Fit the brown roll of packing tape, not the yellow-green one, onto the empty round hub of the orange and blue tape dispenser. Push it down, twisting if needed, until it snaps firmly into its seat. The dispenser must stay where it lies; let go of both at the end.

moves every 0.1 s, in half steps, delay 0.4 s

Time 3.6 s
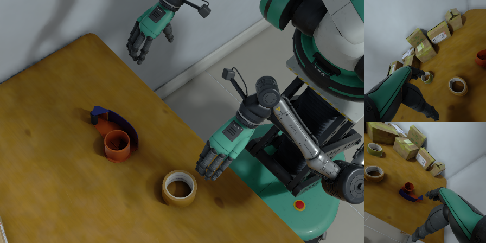C558 R504798497500600500425500434096t515488623i521606624m504606625r487607622l472604602e544791584 L545794412500600500575500566096t515512623i521394624m504394625r487393622l472396602e624797398

hold
Rt500499499i500502499
Rt500492497i500509496m500505498r500503499
Rt498485492i500517490m500513493r500510495l499505497
Rt499481487i500522484m500520486r500515490l499511492
Rt500484487i500516488m500514489r500516488l498517485
Rt501491492i500510490m500510491l499513488
Ri500504495m500506495r500508493
Rt501498498r500506495l499504495
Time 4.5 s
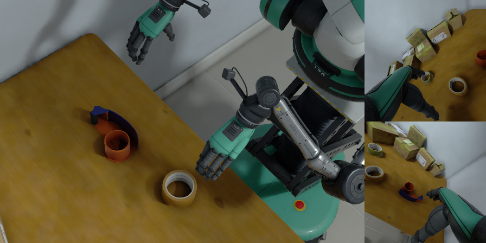C558 R504798497500600500425500434096t514477618i521616619m504616621r487613618l471607600e544791584 L545794412500600500575500566096t515512623i521394624m504394625r487393622l472396602e624797398

Rr500504497l499503496
R503502495
R504506486500496500500t500501500i500500501m500499500r500499500l500502498
R508510471500492500500i500499501
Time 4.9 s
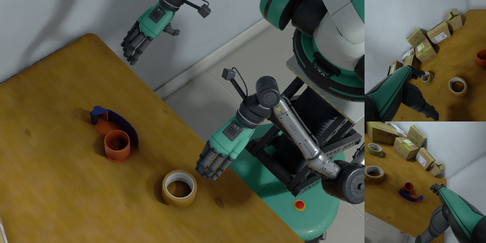C558 R504798497500600500425500434096t515465608i521630608m504629609r487627608l470622587e544791584 L545794412500600500575500566096t515512623i521394624m504394625r487393622l472396602e624797398

R512516455500490500500r500499501l500500499
R517522443500488500500t500501501i500498501r500499501
R519528436498484501500t500505504i500497502m500499501e499352496 L502498499
R520532430498482501500t500501500i500500501m500501500r500498502l500500501e496348472
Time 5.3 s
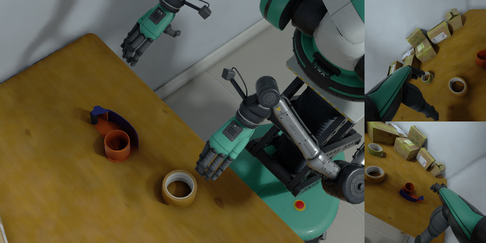C558 R505799494500600500426500432096t515464607i521630607m504630608r487630605l470624585e543787584 L545794412500600500575500566096t515512623i521394624m504394625r487393622l472396602e624797398

R525538418498478501500t500506504i500497502m500498501e485374438
R528542407498476499500t500501502i500498502m500497503r500498502l501498502e476400415
R526546401498474499500t500503503i500496502m500498501l501498502e470430400
R528548399498470499500t500497498i500500501l500500501
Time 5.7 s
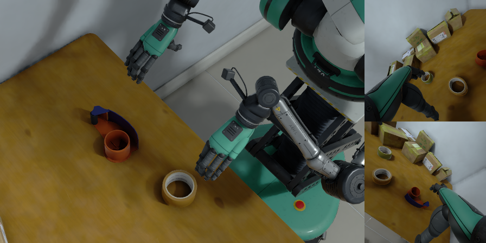C558 R508803484500600501432500426096t515466608i521628609m504629609r487629606l470623585e542767584 L545794412500600500575500566096t515512623i521394624m504394625r487393622l472396602e624797398

R529548403496468499500t500501501i500500501m500500501r500498502l500499502
R530550406496468501500t500508505i500496503m500497502r500497503l501497504
R529548411496468501500t500502502i500497502m500497503
R527546418498468499500t500501501i500497502m500495504r500497502l501498503e475524418
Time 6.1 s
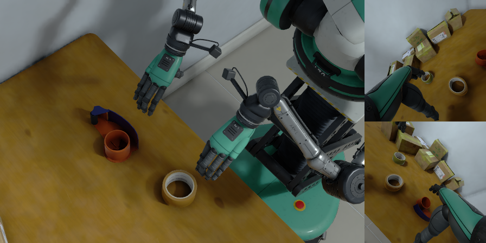C558 R514814462500600502449501414096t515469611i521624611m504627610r487627608l470622587e536741561 L545794412500600500575500566096t515512623i521394624m504394625r487393622l472396602e624797398

R525546426498468499500t500500501i500498501m501500500e476538428
R523544433496468501500t500508504i500494503m500498500r500497502l501498502e480540437
R519540441496470501500t499500500i500499502m500497503e483544447
R515538450498472499500t499500500i500499501r500497502l500499501
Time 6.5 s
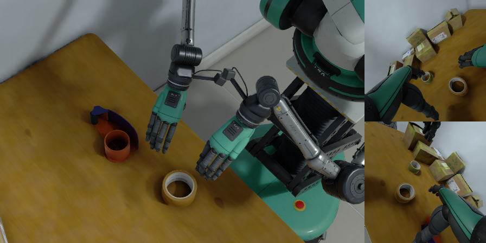C558 R520824443500600501470501404096t515473614i521622613m504625613r487624611l471619590e530741540 L545794412500600500575500566096t515512623i521394624m504394625r487393622l472396602e624797398

R513534459498474499500m500497503
R512530468498474501500t500508504i500495502m500499500r500498501l500498502
R509526474498478501500t501499500i500501500m500499501r500499501
R507524481498482501500t501501500r500499501
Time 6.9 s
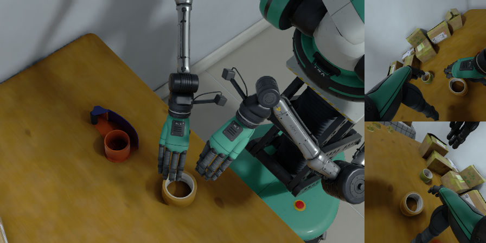C558 R524834429500600501493501400096t515476616i521619616m504621615r487621613l472617592e527751528 L545794412500600500575500566096t515512623i521394624m504394625r487393622l472396602e624797398

R504518486498484501500t500507502i500497501m500497501
R504512491500486500500t500500501i500499500m500499500
R504508493500492500500t500506503i500495502m500497501
R503506495500496500500t500495498i500503499m500500501
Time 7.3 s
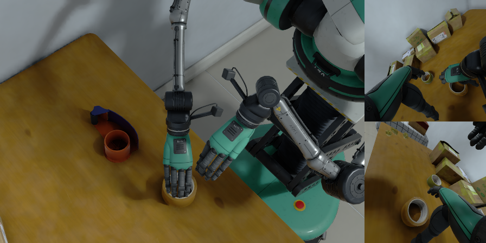C558 R526840422500600500511500401096t515477617i521618617m504619617r488619614l472615594e525760522 L545794412500600500575500566096t515512623i521394624m504394625r487393622l472396602e624797398

Rt500501500i500501500
Rt500495498
Rt500497499
hold
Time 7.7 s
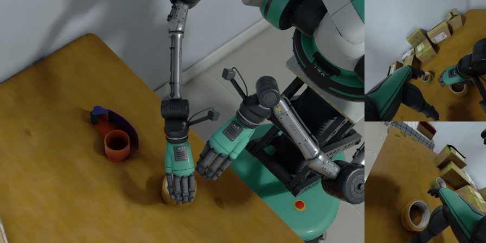C558 R527843420500600500519500402096t515482619i521615618m504617618r488618615l472615594e524764521 L545794412500600500575500566096t515512623i521394624m504394625r487393622l472396602e624797398

R501504502 L500504500e497510503
R501520502e494518502 L498520501e489536511
R500538500e489536499 L498538499e485552504
R499548498501500498500e487544497 L498548499501500498500e490546486
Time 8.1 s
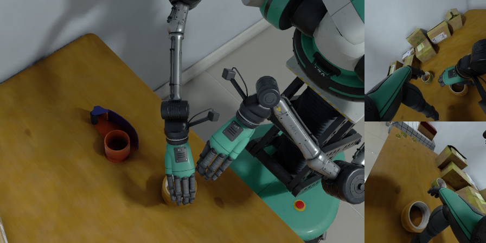C558 R527843420500600500520500402096t515478617i521617617m504618619r488618615l472615594e524764521 L545794412500600500575500566096t515512623i521394624m504394625r487393622l472396602e624797398

R498544499e485542500 L499542498e494532473
R498526501498500501500e488530503 L502528499e496520472
R501506502e493512506 L505508503499500502500e499506482
R502492501 Le500496492
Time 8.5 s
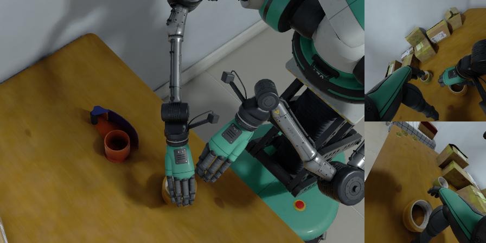C558 R527848420500600500520500402096t515477617i521617617m504618619r488618615l472615594e523768520 L545798412500600500575500566096t515512623i521394624m504394625r487393622l472396602e623803399

L503492503
hold
hold
R498504499t500501500m500499501r500499501l500499501
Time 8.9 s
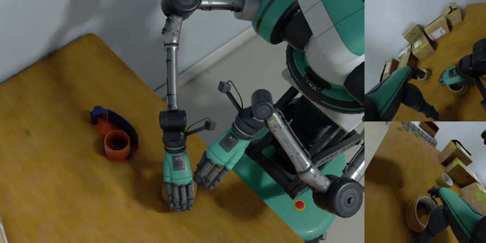C558 R527854420500600500520500402096t515477617i521617617m504618619r488618615l472615594e521774521 L545805411500600500575500566096t515512623i521394624m504394625r487393622l472396602e622808394

R496502499t500507504i500495504m500493504r500493504l500494505 L500502500
Rt500512506i500489507m500488506r500488507l500489508
Ri500488507m500487505r500488505l500490507
Rt500508503i500486504m500489502r500488503l500491506
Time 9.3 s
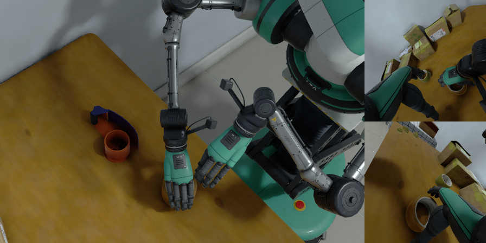C558 R527854420500600500520500402096t515477617i521617617m504618619r488618615l472615594e521774521 L545804412500600500575500566096t515512623i521394624m504394625r487393622l472396602e622808394

Rt500509502i500499500m500490501r500493501l500492504
Rt500509501m500494500r500495500l500497502
Rt500503501i500494502m500497501r500494500l500497501
Rt500518503i500482504m500492501
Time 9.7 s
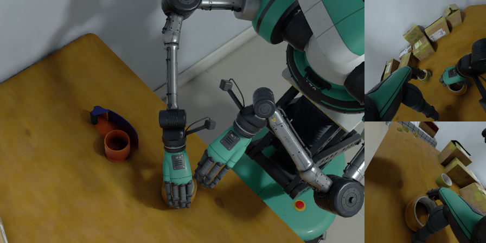C558 R527854420500600500520500402096t515488623i521606624m504604625r488605621l472604603e521774521 L545804412500600500575500566096t515512623i521394624m504394625r487393622l472396602e622808394

Rt501535502i500475503m500487500
Rt501542501i499478502m500486500r500495500
Rt501544501i499476501m500482499r500494500
R500502500t500545501i499474500l500499500
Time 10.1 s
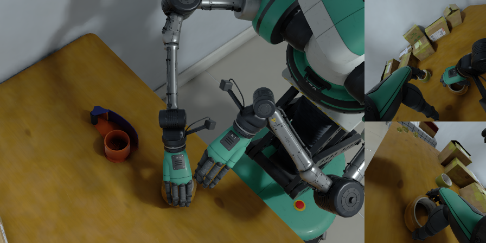C558 R526854420500600500520500402095t515491623i521602625m504601625r488597622l472595607e521775521 L545805412500600500575500566096t515512623i521394624m504394625r487393622l472396602e622808394

Rr501494501
Ri499476501r501494501
hold
hold
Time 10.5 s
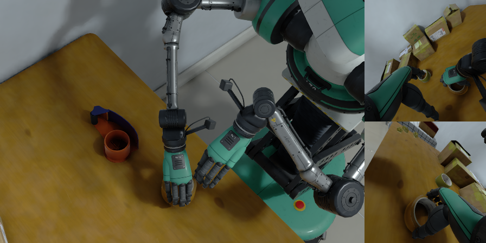C558 R527854420500600500520500402091t516493624i521599625m504600625r487596621l473592608e521775521 L545805412500600500575500566096t515512623i521394624m504394625r487393622l472396602e622808394

R500496500
R500488500
R498476501
R499464502t498545501m501482500r501495500l499504499
R497458503
R495456505
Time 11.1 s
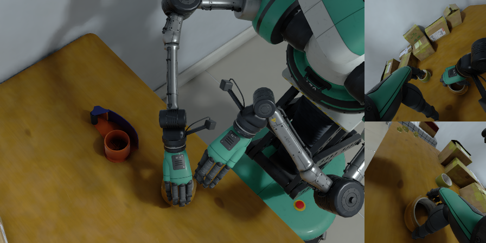C558 R526854420500600500520500402092t516492624i521598625m503600625r487596622l474588609e521774521 L545805412500600500575500566096t515512623i521394624m504394625r487393622l472396602e622808394

R491458507
R488460508
R482464511
R483470513
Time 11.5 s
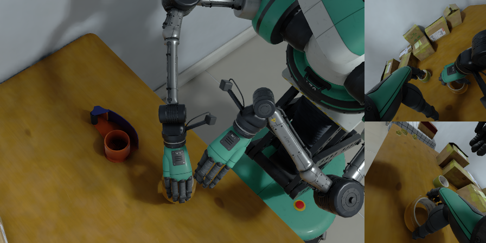C558 R526846420500600500520500402092t514492624i521599625m504600625r487596622l473591609e521771524 L545805412500600500575500566096t515512623i521394624m504394625r487393622l472396602e622808394

R483478513
R485482513
R488488510
R491492507
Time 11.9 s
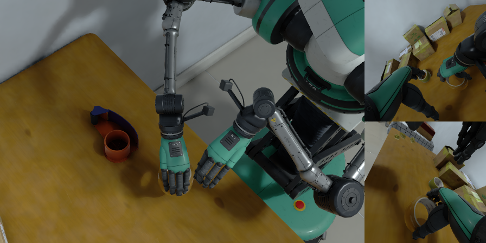C558 R523839422500600500520500402092t514492624i521599625m504600625r487596622l473592608e521770526 L545805412500600500575500566096t515512623i521394624m504394625r487393622l472396602e622808394

hold
R498498501
hold
Rt501544501m501481499r501493501
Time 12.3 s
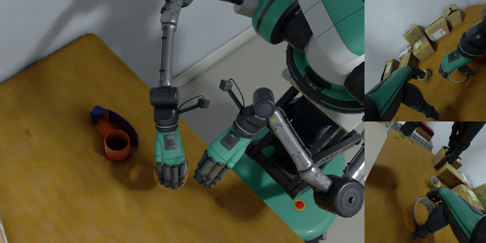C558 R520835425500600500520500402092t514492624i521599625m504600625r487596622l473592608e521769529 L545805412500600500575500566096t515512623i521394624m504394625r487393622l472396602e622808394

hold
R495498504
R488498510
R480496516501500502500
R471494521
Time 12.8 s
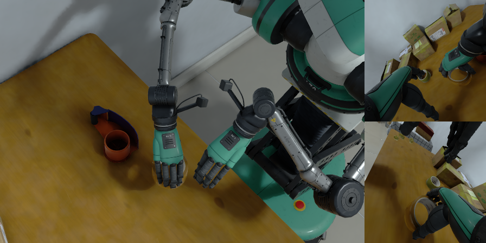C558 R519835425500600500520500402092t514492624i521598625m504600625r487596622l473592608e521769529 L545805412500600500575500566096t515512623i521394624m504394625r487393622l472396602e622808394

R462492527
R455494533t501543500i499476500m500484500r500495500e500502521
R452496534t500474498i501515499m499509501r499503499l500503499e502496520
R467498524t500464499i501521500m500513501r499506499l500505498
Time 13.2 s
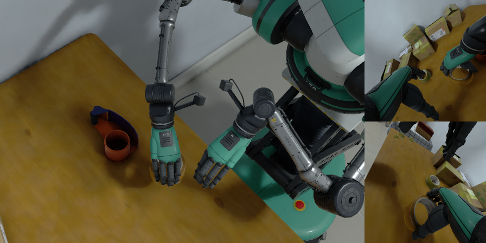C558 R516835427499600500520500402092t515492624i521598625m504600625r487596622l473592608e521770532 L545805412500600500575500566096t515512623i521394624m504394625r487393622l472396602e622808394

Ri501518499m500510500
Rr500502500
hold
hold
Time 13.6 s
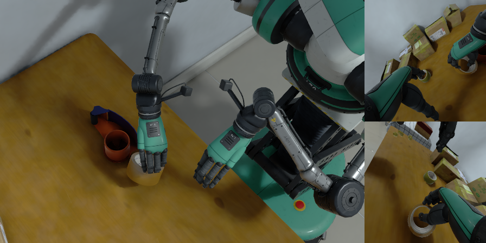C558 R506834434499600500520500402053t515518627i521584626m504589626r487593622l473593608e521770536 L545805412500600500575500566096t515512623i521394624m504394625r487393622l472396602e622808394

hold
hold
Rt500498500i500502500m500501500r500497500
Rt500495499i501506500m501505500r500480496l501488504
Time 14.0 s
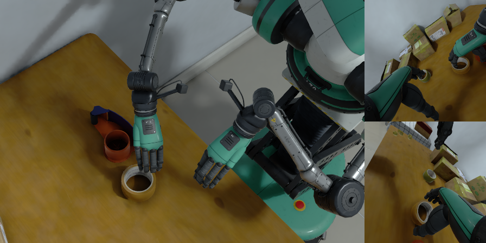C558 R506834434500600500520500402082t515498625i521595625m504595625r487596622l473597606e521770536 L545805412500600500575500566096t515512623i521394624m504394625r487393622l472396602e622808394

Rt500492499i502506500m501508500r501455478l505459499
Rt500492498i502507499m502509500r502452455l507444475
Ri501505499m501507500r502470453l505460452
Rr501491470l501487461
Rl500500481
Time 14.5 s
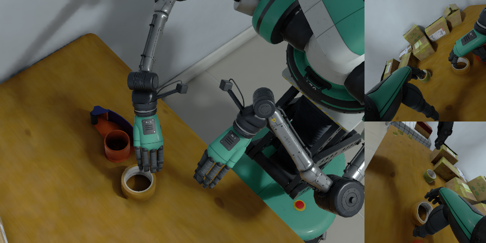C558 R506834434499600500520500402089t515495624i522600625m505598625r487580619l473588609e521770536 L545805412500600500575500566096t515512623i521394624m504394625r487393622l472396602e622808394

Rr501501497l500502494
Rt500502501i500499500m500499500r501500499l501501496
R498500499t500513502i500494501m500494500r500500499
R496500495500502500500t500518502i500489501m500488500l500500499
